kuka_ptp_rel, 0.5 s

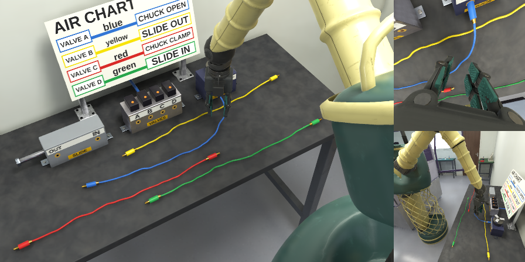R joints 127 22 -7 98 -16 -27 44, 723 -467 96, 0 0 -100, -78 -62 0, 36. Torso joints 781. Base. Camera 60 306 1131, 46 -47 -75, -73 -69 -2

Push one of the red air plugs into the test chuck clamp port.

PTP_REL {A1 0.73, A2 -5.89, A3 -2.07, A4 5.02, A5 10.09, A6 3.62, A7 14.67}
